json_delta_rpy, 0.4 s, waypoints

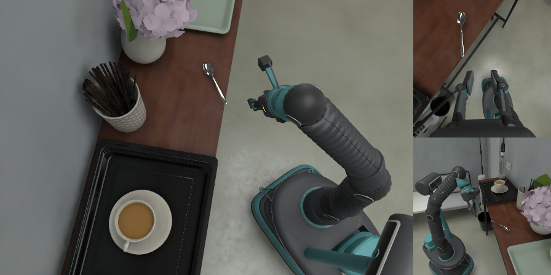R 445 155 1093, 45 -7 -89, -12 -99 2, 36. Camera 256 455 1909, 22 -15 -96, -57 -82 0

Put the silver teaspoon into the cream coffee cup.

{"arm": {"position": {"x": 3.2, "y": 58.7, "z": 37.8}, "rotation": {"roll": -0.7, "pitch": -13.3, "yaw": -3.0}}}
